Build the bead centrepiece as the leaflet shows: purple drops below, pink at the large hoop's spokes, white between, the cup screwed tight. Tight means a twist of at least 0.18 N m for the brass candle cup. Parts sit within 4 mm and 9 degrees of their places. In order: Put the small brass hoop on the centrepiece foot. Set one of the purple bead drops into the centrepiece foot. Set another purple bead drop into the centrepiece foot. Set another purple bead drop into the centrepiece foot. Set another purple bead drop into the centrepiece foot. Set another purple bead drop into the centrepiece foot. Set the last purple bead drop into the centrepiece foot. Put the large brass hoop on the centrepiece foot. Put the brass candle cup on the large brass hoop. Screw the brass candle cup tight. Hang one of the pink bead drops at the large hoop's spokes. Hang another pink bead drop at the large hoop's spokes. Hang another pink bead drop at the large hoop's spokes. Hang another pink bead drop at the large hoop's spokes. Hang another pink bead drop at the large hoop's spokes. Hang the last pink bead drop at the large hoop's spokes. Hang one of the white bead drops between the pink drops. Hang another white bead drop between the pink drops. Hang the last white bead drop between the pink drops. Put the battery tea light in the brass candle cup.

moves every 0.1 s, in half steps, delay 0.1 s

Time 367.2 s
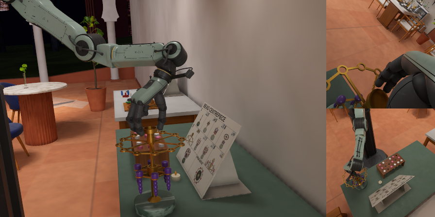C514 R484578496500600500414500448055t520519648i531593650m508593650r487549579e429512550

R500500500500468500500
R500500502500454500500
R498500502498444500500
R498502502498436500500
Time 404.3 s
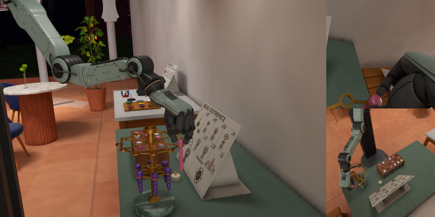C514 R509584486502600499582497443010t519536648i521577650m508553578r487550569e407531547

Ri499505500m500498505r500499506
Rt500496500m500497506r500499507
Ri500502500m500498505r500499506
Rm500500503r500499504
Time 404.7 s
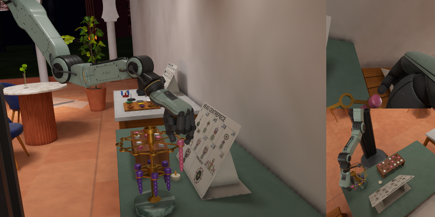C514 R509584486502600499582497443018t519530648i520582650m508551583r487549575e407531547

Rm500500503
Rm500500503r500500501
Rr500500501
R500498500t500499500i499501500m500501502
R500490502
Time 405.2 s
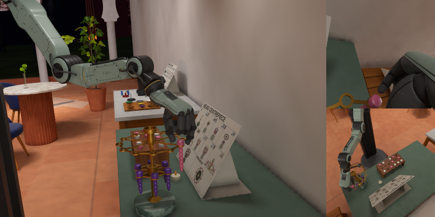C514 R509584486502600499582497443019t519529648i520583650m508550587r487548579e407531547

R498478502m500501501
R495460507m500501501
R490446516
R478456542
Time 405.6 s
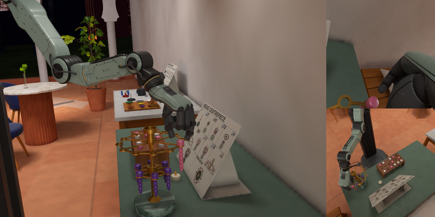C514 R508579487503600498582497443020t519528648i520585650m508552589r487548580e407532548

R466476568
R460490581
R460496581
R460500579
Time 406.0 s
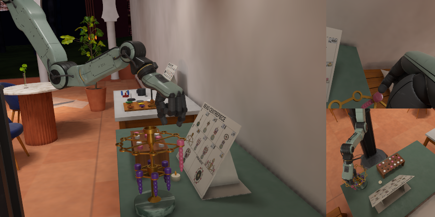C514 R502572499503600498582496443021t519528648i520585650m508552589r487548580e400539555

R460500577
R460502577
R460504579
R462508583
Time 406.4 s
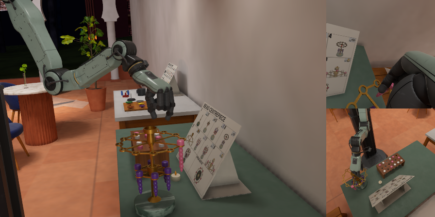C514 R493572517503600498582496443021t519528648i520585650m508552589r487548580e390546565

R463512585
R462516581
R461522577
R465538570
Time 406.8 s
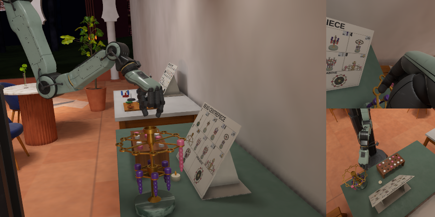C514 R484574535503600498582496443021t519528648i520585650m508552589r487548580e379550574

R469556562
R476568550
R479574544
R479576544
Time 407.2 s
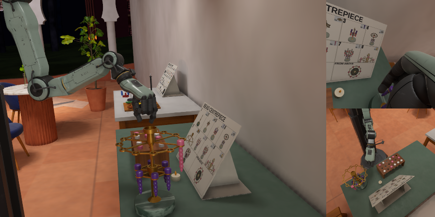C514 R477585549503600498582497443021t519528648i520585650m508552589r487548580e367553580

R477574546
R474568551
R474562553
R480562538
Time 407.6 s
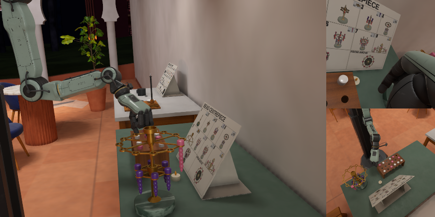C514 R472602559502600498582497443021t519528648i520585650m508552589r487548580e358554582

R489560520
R497546509
R498528502
R500512500
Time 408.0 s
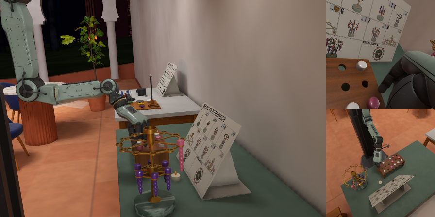C514 R469614565502600498582497443021t519528648i520585650m508552589r487548580e354554582

hold
hold
R500502500
R498504498t500502500i500498500r500500499
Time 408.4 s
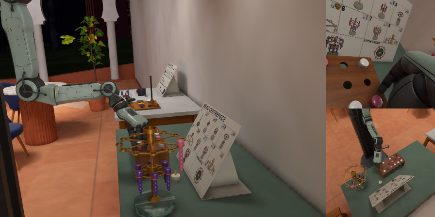C514 R469616565502600499582497443021t519528648i520585650m508552589r487548580e354554582

R498504498t501505499i501495499m500500497r500500497
R500504500t500501500i500498500m499501501r500500501
Rt500501500i500499500m499500501r500500501
Rt500504500i500497500m500500498r500501498
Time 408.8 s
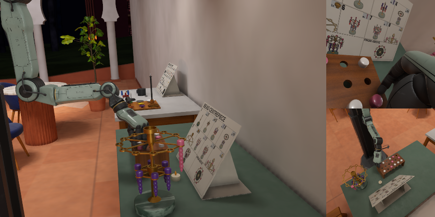C514 R469617565503600499582497443017t519531648i520582649m508552588r487548578e354554582

Rt500503500i500497500m500500496r500500496
Rt501504500i501496500m500500496
Rt501505499i501496499m500500496r500500497
Rt501505499m500500496r500500497
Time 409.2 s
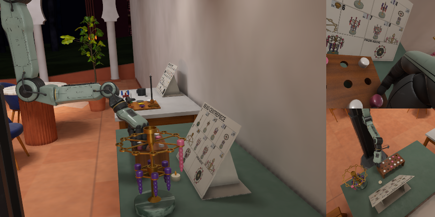C514 R469616565502600499582497443014t519532648i521579650m508552585r487548576e354554582

Rt501504499i500497499m500500496r500500497
Rt500503500m500500497r500501497
Rm500501497r500501497
Ri500499500r500501498
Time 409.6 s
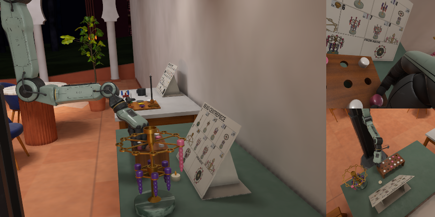C514 R469617565502600499582497443009t520536647i521576648m508552580r487549572e354554582

Rr500501498
Rt500503500i500498500
Rr500501499
Ri500497500
Rt500504499
hold
R500494498t500505499i500496499
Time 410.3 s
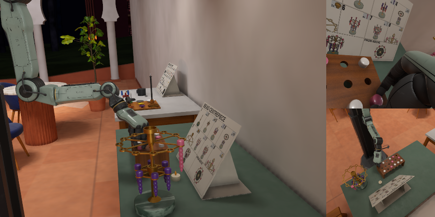C514 R469616565502600499582497443008t520537648i521575649m508553578r487551569e354554582

R500480498
R500456500
R498438500i501496499
R498424500
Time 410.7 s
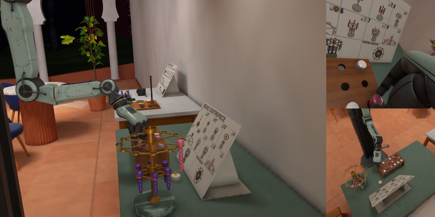C514 R469612564503600499582497443007t520538648i521575649m508553578r487551569e353554582

R500416500
R503410495
R504410489
R505414479
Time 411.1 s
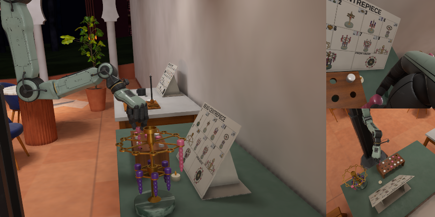C514 R469593564503600498582497443007t519538648i521575649m508553578r487551569e355554582

R505418469
R510420458
R514422449
R514426445
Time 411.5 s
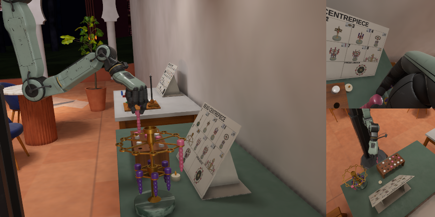C514 R470575558503600499582497443007t519538648i521575649m508553578r487551569e363554581

R511432444
R513436439
R514442435
R515448431
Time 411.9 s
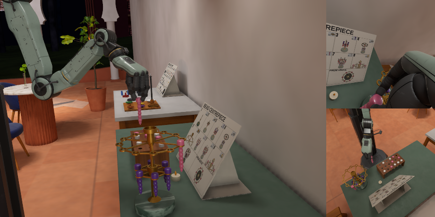C514 R473559545503600499582497443007t519538648i521575649m508553578r487551569e375552577

R514456425
R514464421
R516470419
R518474418
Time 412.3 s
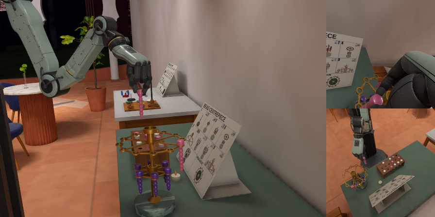C514 R476549528502600499582497443007t519538648i521575649m508553578r487551569e386548568

R518478418
R517486416
R515492413
R515498413
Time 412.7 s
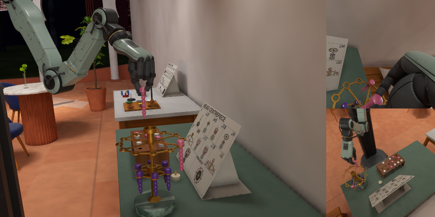C514 R480545510502600499582498443007t519538648i521575649m508553578r487551569e394542558

R517504416
R517508416
R515510417
R516518419
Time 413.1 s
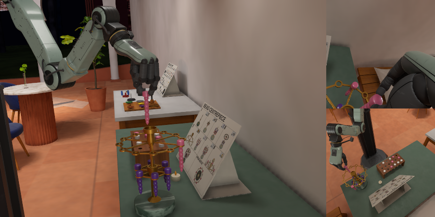C514 R484546490502600499582498443007t519538648i521575649m508553578r487551569e398537548

R516530425
R511546444
R507552465
R505542481
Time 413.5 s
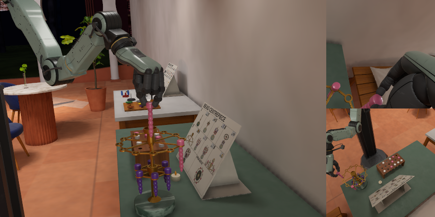C514 R487552474502600500582498443007t519538648i521575649m508553578r487551569e400532540

R503526491
R500514498
hold
hold
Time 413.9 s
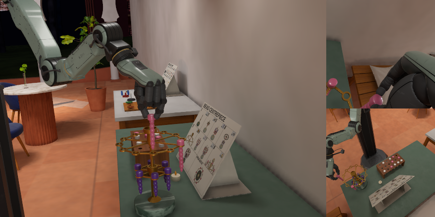C514 R488559471502600499582498443007t519538648i521575649m508553578r487551569e399532539

Rt502504499i500496499
hold
hold
hold
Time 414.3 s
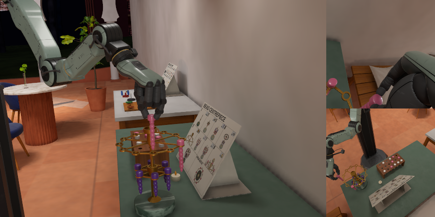C514 R488559471502600499582497443007t520538648i521575649m508553578r487551569e399533540

R502500502
hold
hold
hold
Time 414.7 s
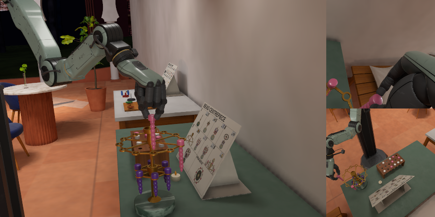C514 R488559471502600499582497443007t521538648i521575649m508553578r487551569e399533540

R496502499
R496508499t499504499
R496516499
R498524500
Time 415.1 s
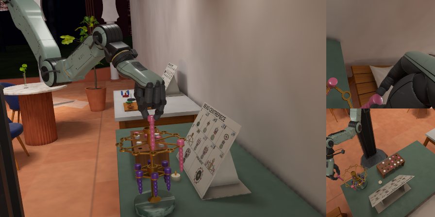C514 R487560471502600499582497443007t521538648i521575649m508553578r487551569e399533540

R500532500
R502536500
R500538500
R500538502
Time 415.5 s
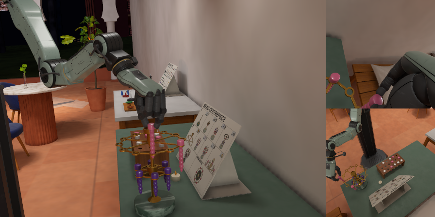C514 R487567471502600499582497443007t520538648i521575649m508553578r487551569e398534541

R498538502
R498538500
R498538500
R498538500
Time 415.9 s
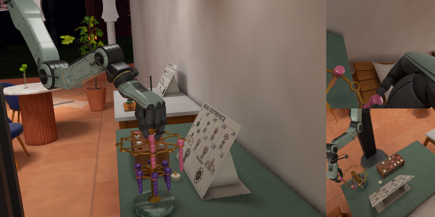C514 R487575471502600499582497443007t520538648i521575649m508553578r487551569e396536542

R498534500
R500528500
R500518500
R500510500
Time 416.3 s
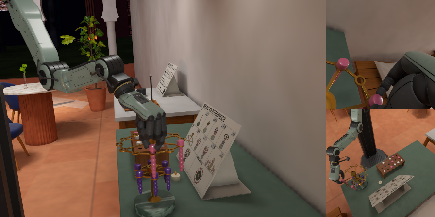C514 R487583471502600499582497443007t520538648i521575649m508553578r487551569e395536543

hold
R500500500
hold
hold
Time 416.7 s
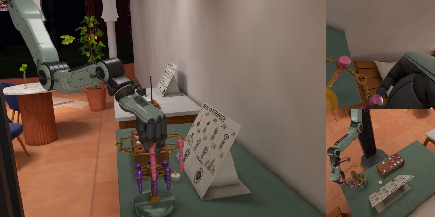C514 R487584471502600499582497443007t520538648i521575649m508553578r487551569e395536543

Rt500502500i500498500
Rt501500500i500499500
Rt500499500i500501500
hold
Rt500499500i500501500
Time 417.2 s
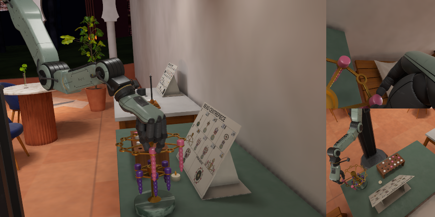C514 R487584471502600499582497443009t520537648i521576650m508553578r487551569e395537543

Rt500499500i500501500
Rt500495500i499505500m500500501r500500501
Rt500494500i499505500m500500502r500498505
Rt500495500i499504500m500497505r500499506
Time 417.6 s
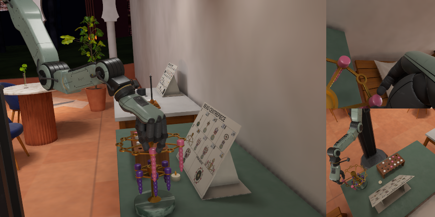C514 R487584471502600499582497443014t520533648i520580650m508553578r487551570e395537543

Rt500497500i500502500m500499508r500499507
Rm500500507r500499506
Ri500501500
Rm500500503
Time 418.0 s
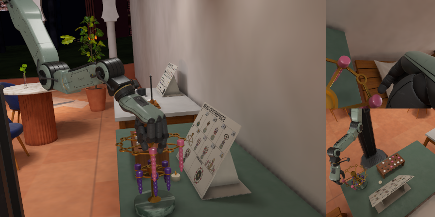C514 R487584471502600499582497443019t520529648i520583650m508552587r487549578e395537543

Rm500501502
Rm500501502
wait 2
R500490500t500499500
R500478500t500498500i500501500
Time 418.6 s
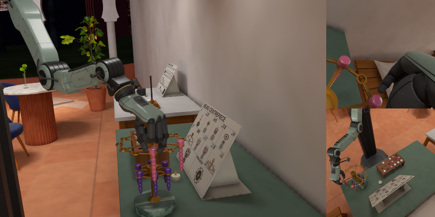C514 R487584471502600499582497443020t520529648i520584650m508553589r487548579e395537543

R500458500
R499442504
R499434518i499500500
R498438537
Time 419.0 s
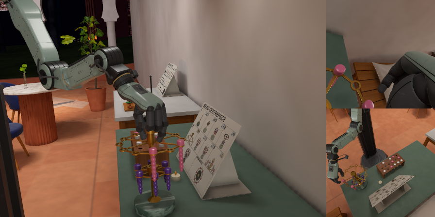C514 R487574471503600498582497443022t519527648i520585650m508553590r487548579e396536543

R497460561
R497484582
R494496590
R492498590
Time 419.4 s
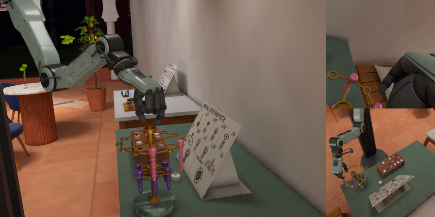C514 R486566486503600498582496443022t519527648i520585650m508553590r487548579e394539549

R492500588
R491502586
R491504586
R492506588
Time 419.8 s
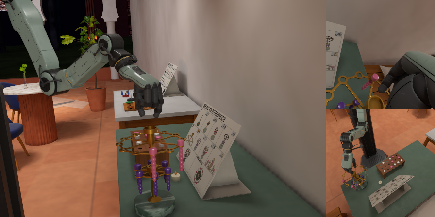C514 R484566505503600498582496443022t519527648i520585650m508553590r487548579e389545560

R492506588
R491506586
R491508584
R491512586
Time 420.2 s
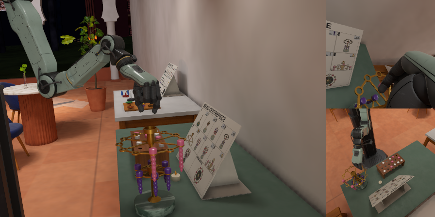C514 R482567525503600498582497443022t519527648i520585650m508553590r487548579e383549569

R493514586
R493516584
R493520582
R493526582
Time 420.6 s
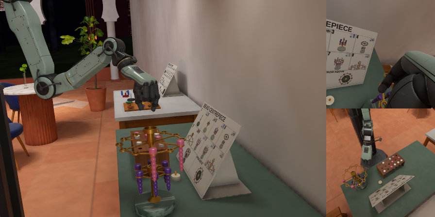C514 R480571544503600498582497443022t519527648i520585650m508553590r487548579e377551576

R492530580
R492534578
R492538576
R493540574
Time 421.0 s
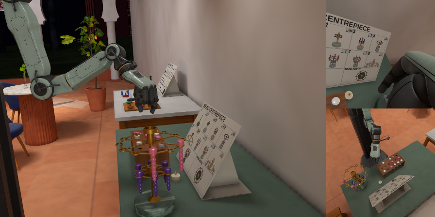C514 R479578562503600498582497443022t519527648i520585650m508553590r487548579e370553581

R493546572
R493548574
R493552572
R492554568
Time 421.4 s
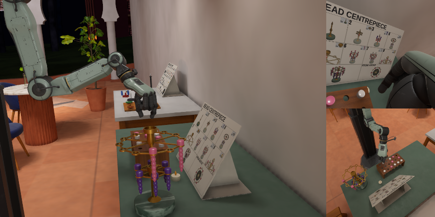C514 R477588578502600498582497443022t519527648i520585650m508553590r487548579e366553583

R494554568
R496554565
R496556563
R493558560
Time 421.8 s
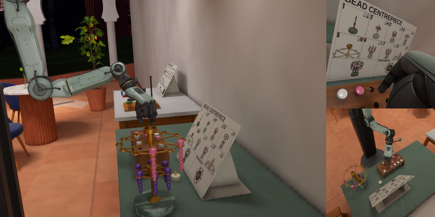C514 R476600593502600498582497443022t519527648i520585650m508553590r487548579e364553585

R496560539
R499558518
R499544504
R498526500
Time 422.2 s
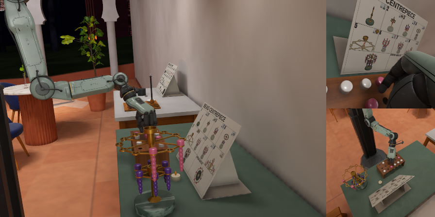C514 R475613601502600498582497443022t519527648i520585650m508553590r487548579e365553587

R498512498
hold
hold
hold
R500502500
